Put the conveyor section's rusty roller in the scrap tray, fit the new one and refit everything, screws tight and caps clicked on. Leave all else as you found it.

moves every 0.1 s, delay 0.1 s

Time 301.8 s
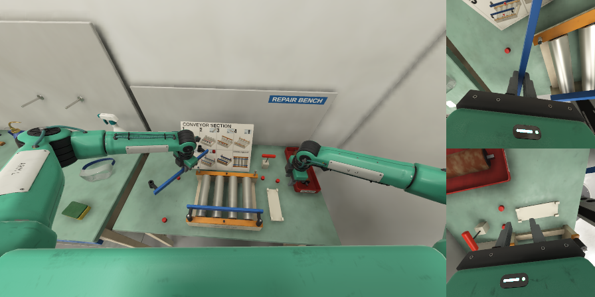C550 R580664338500600500492500400039e647581280 L452660352477597502575519436011e382577316

L551496495495527494500
L556496495496529493500e534502517
L556496495496529493500e535501516
L554495495497528493500e535502514
L549496495498526494500e533504511
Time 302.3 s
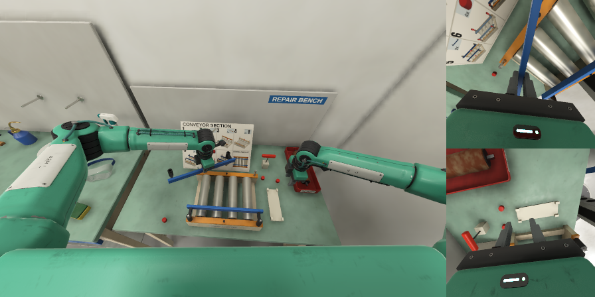C550 R580664338500600500492500400039e646581280 L478659350489599501537505407011e398578324

L539497495499521495500e526503508
L528498496499515496500e519504505
L517498498500510497500e512502503
L511499498500507498500e509501502
L511501498500507498500e510502502
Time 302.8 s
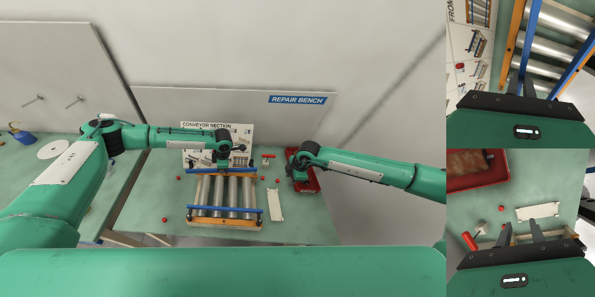C550 R579664338500600500492500400039e646581280 L497658348497600500503500400011e410580328

L513502497500507498500
L509501498500505499500
hold
hold
hold
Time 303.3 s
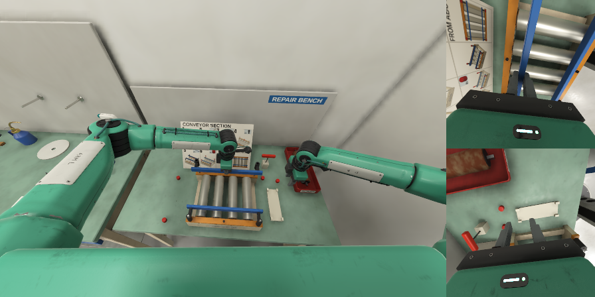C550 R579665338500600500492500400039e646581280 L502659348499600500493500400011e414581329

hold
hold
L500499499
hold
hold
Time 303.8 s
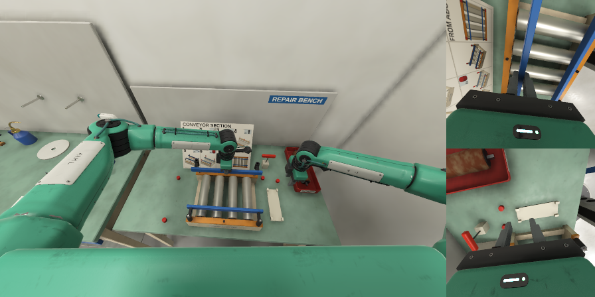C550 R579664338500600500492500400039e646581280 L502659348500600500493500400011e414581329

hold
L498504497
L498509496
L499511497
L500510499
L499514499
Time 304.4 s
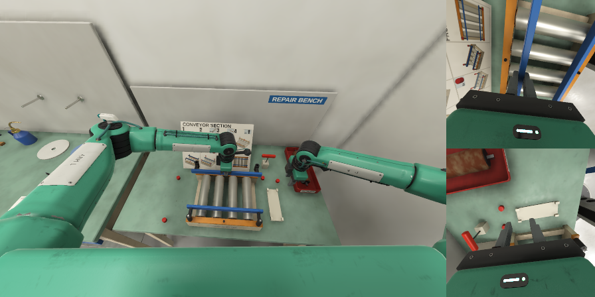C550 R579664338500600500492500400039e646581280 L502663347500600500493500400011e415583329

L499519499
L499525498
L499525498
L499519498
L499512498
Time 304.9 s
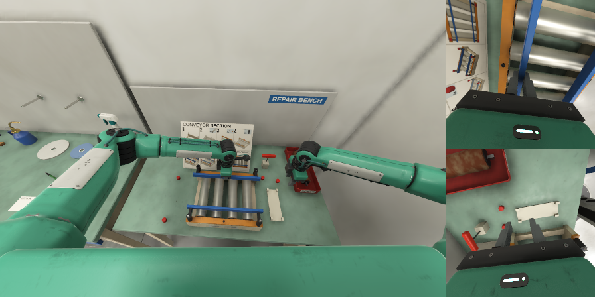C550 R579664338500600500492500400039e646581280 L502674348499600500493500400011e417589327

L499505498
hold
hold
R496504502 L499500498500500500513
R493509507 Le502498501
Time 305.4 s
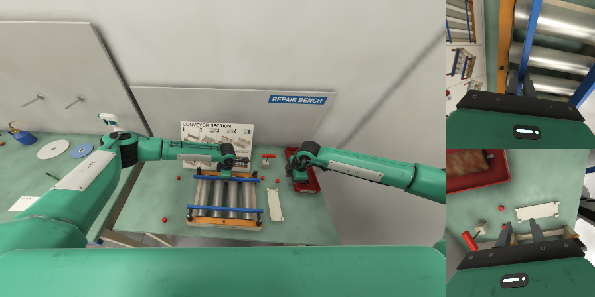C550 R579664338500600500492500400039e646581280 L502677348500600500493500400011e417591326

R487517513
R483523519 L499498498
R480529523e476517527 L499491498
R478531525 L498483499500499500500
R478532526 L495475500500496500500
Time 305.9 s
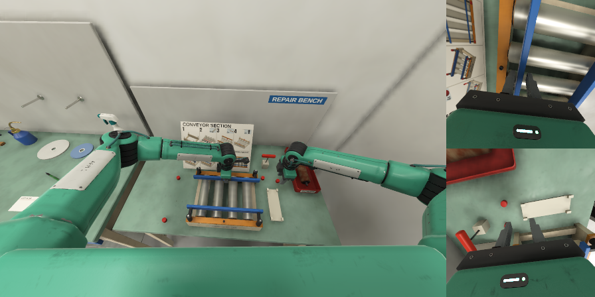C550 R573675346500600500492500400039e638588289 L502676347500600500493500400024e417590327

R477533525500500500500 L491472501500492500500
R479530524 L483477502500484500500
R481526521 L475487504500476500503
R486519515 L471495505499471500500e477498494
R490512510 L469499505499469500500
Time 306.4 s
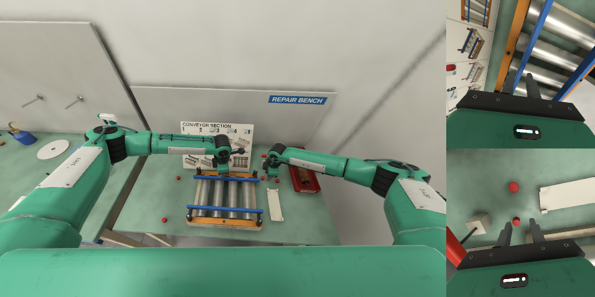C550 R563692360500600499492499400039e623598301 L496665349500600501516501401028e409585326

R496505504 L470499505500469500500
L470500505500469500503
L470500505500470500500
L469500506500470500500e479501490
L469500506500469500500e480500490
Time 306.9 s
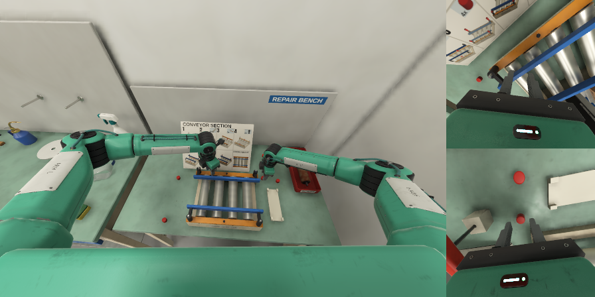C550 R560695363500600500492500400039e619600303 L480665352500600500566500425030e396586321

L470500506500469500503e480501489
L470501505499469500500e481503488
L470501505500470500500e482502488
L470503506500470500500e483502488
L470506505500470500500e484504488
